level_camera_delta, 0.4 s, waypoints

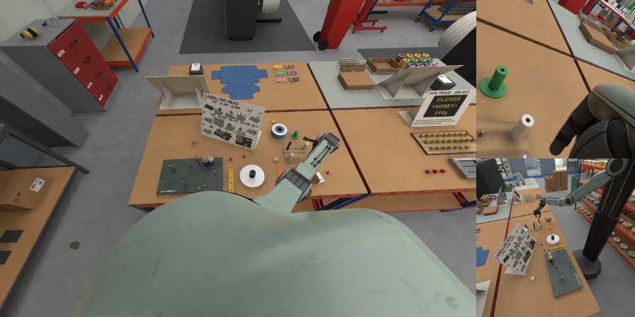R 470 822 551, 0 100 0, 55 0 83, 13, tips 20 34 149, 20 79 150, 8 52 90, -13 48 80. Base. Head -26 59. Camera 943, 0 86 51, 100 0 0

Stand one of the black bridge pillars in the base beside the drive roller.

R500524502501501499501t500499499i500500500m500500500r500500500
